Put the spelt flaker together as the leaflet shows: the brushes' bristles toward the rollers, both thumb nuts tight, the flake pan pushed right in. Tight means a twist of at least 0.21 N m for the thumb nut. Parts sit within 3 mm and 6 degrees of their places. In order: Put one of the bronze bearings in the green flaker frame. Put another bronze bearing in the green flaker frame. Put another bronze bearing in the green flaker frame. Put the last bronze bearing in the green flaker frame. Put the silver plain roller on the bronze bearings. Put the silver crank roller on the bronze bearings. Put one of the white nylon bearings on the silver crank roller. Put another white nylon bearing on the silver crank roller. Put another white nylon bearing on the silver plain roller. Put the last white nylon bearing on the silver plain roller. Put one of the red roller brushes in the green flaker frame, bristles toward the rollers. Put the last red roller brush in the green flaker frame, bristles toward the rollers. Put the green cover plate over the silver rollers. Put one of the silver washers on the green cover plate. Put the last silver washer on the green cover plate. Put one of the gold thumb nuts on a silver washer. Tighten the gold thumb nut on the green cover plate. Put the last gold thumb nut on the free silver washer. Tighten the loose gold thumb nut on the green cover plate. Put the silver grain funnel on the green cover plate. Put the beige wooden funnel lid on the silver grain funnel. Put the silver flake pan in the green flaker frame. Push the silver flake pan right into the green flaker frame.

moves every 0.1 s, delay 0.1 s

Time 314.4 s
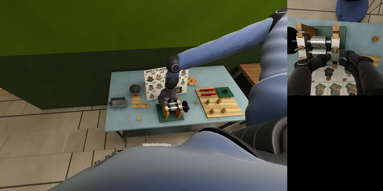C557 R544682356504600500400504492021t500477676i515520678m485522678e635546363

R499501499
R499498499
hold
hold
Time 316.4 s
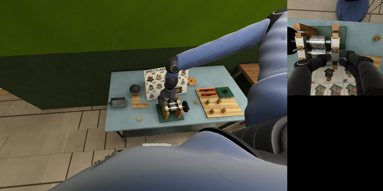C557 R543684356504600500400504493021t500477676i515520678m485522678e634547364

hold
R499500498
R499500498
hold
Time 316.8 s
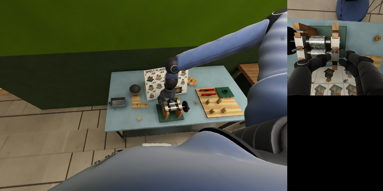C557 R543684356504600500400504493021t500477676i515520678m485522678e633547364

hold
Rt500504499i500495499m500497499
R499497499t500501500i500498500m500499500
Rt500499500i500501500m500501500
Rt500498500i500502500m500502500
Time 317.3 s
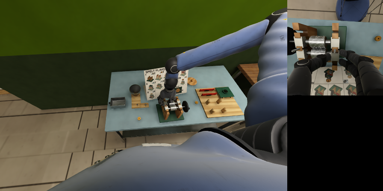C557 R543684356504600500400504493022t500477676i515520678m485522678e633547364

Ri500502500m500502500
Rm500502500
Ri500503500
hold
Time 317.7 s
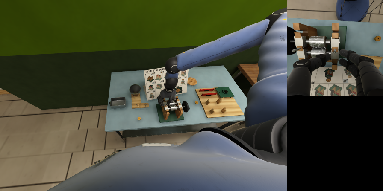C557 R543684356504600500400504493026t500475676i515522679m485524678e633547364

Rt500499500m500501500
hold
R499498498
R499495498
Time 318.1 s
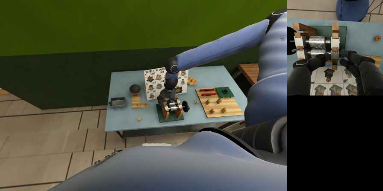C557 R543684356504600500400504493028t500474676i515525679m485525678e633547364

R499491499
R499486499
R500481499
R500477499
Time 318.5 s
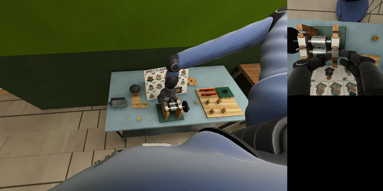C557 R543680356504600500400504493029t500474676i515525679m485525678e634545364

R500475499500500500500e508483494
R501472500500501500500
R506473501500503500500
R518481505500508500500
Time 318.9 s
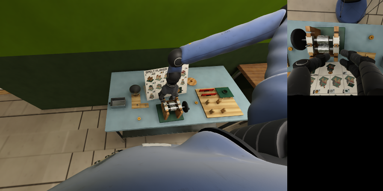C557 R544670356504600500400504494029t500474676i515525679m485525678e637539362

R529489510500513500500
R537495513500515500500
R539497513500516500500e536500465
R539498513500517499500
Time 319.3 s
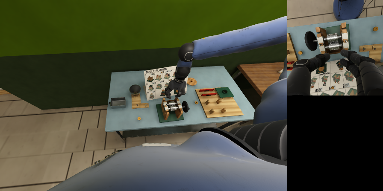C557 R558666361503600499401503513029t500474676i515525679m485525678e650537350

R538498514500517499500i500499499m500499500
R538498513500516500500t500501500
R539499513501517500500e528503465
R539499513501517499500e524503468
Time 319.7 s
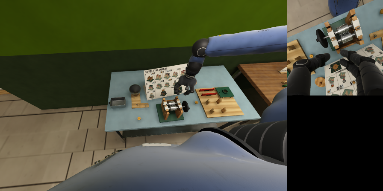C557 R575665367503600498407503537028t500474676i515524678m485525678e663538336

R539500513500517499500t500499500e523506469
R540501514500516500500t500502499i500498499m500497499e521508469
R539500515501516500500t500499500i500501500m500499500
R537504516501515499500t500502500i500499500m500498500
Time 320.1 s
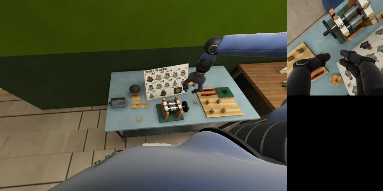C557 R592666374502600498419503559026t500475676i515523677m485523678e672540322

R537506519500514499500t500505499i500497499m500497499
R538508520500514499500t500506499i500496499m500496499
R537509520501514499500t500499501i500501501m500501500
R537509520501514499500e504502492
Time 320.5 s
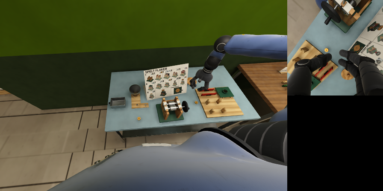C557 R609670382502600497434503575019t500479675i515521677m485520677e677542315

R537508521501514500500
R537507521501513500500
R536508519500513499500t500499500
R536508520501514499500
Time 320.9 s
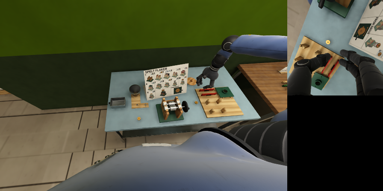C557 R625674392501600496451503587025t500476677i515523678m485523678e678543312

R537508521501514499500
R537508520501513499500e497500505
R537508520501513499500
R536508520501514500500
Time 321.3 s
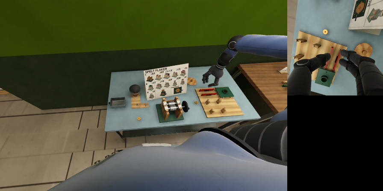C557 R642678401500600496470504595026t500475677i515523678m485523678e677544313

R536510519500514499500
R532512518501512499500
R526516515501510499500
R517522508501506499500e492513513
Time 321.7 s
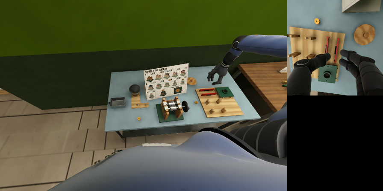C557 R657684409500600496489504599026t500475677i515523678m485523678e675546317

R506527503501503500500
R501528498
R499525498
R498521498
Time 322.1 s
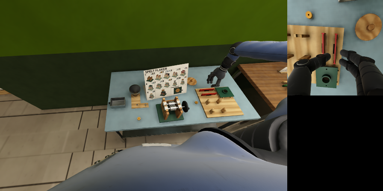C557 R660696411499600496493504600026t500475677i515523678m485523678e672551321

R498517498
R499512499
R499508499
hold
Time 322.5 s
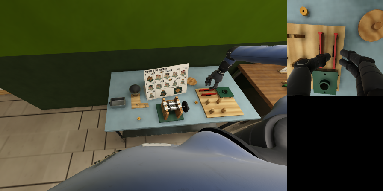C557 R660704411499600496493504600026t500475677i515523678m485523678e671554324

hold
R499498499
hold
Rt500501500i500499500
R499500498
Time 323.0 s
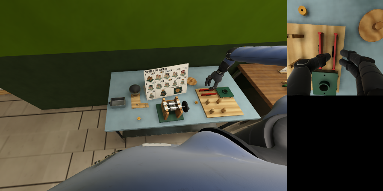C557 R660704411499600497493503600026t500475677i515523678m485523678e671554324

R500502498500500499500
R500505497t500503499i500497499m500498500
R500507497t500502500i500498500
R500509497500499500500m500499500
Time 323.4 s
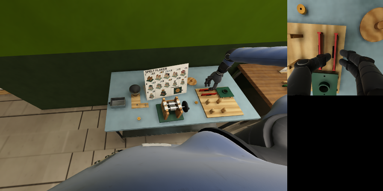C557 R660707411500600496493504600022t500477676i515522678m485522678e670555325

R500510498t500504499i500496499m500497499
R500509498t500501500i500499500m500499500
R500507499t500499500e494504508
R499506499t500498501
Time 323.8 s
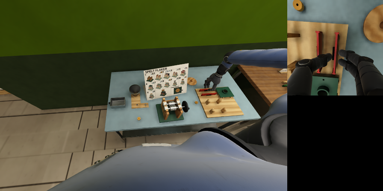C557 R661711410500600496492504600018t500480676i515519678m485520677e669557326

R498504500
R499502498i500501500
R499501498
hold
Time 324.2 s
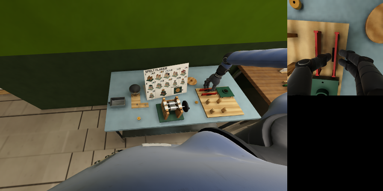C557 R661713410500600496492504600020t500478677i515520678m485521678e668557328

hold
R499498499
hold
Rt500505500i500496500m500497500
Rm500496500
Rt500505500i500495500
Rt500505500i500495500m500496500
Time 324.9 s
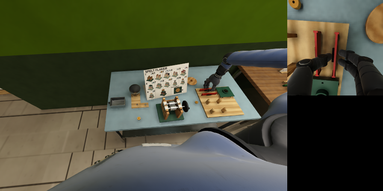C557 R660713410500600496492504600015t500481677i515518678m485519678e668557328

Rt500505500i500495500m500496500
Rt500500499i500495500
Rt500499500i500501500m500496501
Ri500501499m500496500
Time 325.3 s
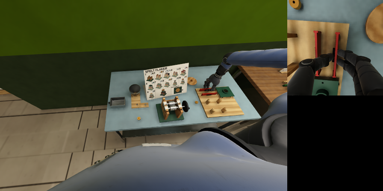C557 R661713410500600496492504600008t500484677i515514678m485515678e668557328

Ri500502500m500496500
Rm500494500
Rt500503499i500499500m500499500
Rt500507497i500496498m500497498
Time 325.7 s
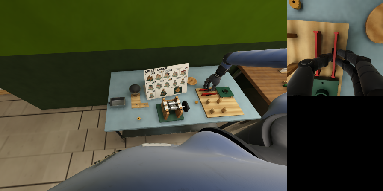C557 R660713410500600496492504600008t500482677i515515678m485511678e668557328

hold
Ri500497499
Rt500502499i500501500m500499499
R499497499t500498500i500504501m500503500
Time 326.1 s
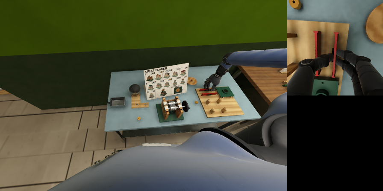C557 R660713410500600496492504600004t500485676i515512677m485511678e668557328

R499496499t500495501i500506501m500506500
R499496499i500505501m500506500
R499496498
hold
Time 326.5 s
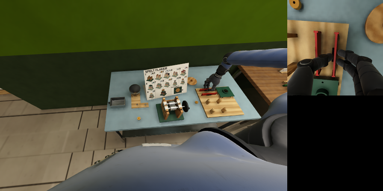C557 R660713410500600496492504600012t500482676i515517678m485516678e668557328

hold
R499498499
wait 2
Rt500505500i500496500m500495500
hold
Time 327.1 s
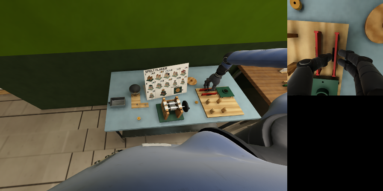C557 R660712410500600496492504600015t500481677i515518678m485518678e668557327

Rt500505500i500495500
Rt500505500i500495500m500495500
Rt500505500i500495500m500495500
Rt500501500i500499500m500495500
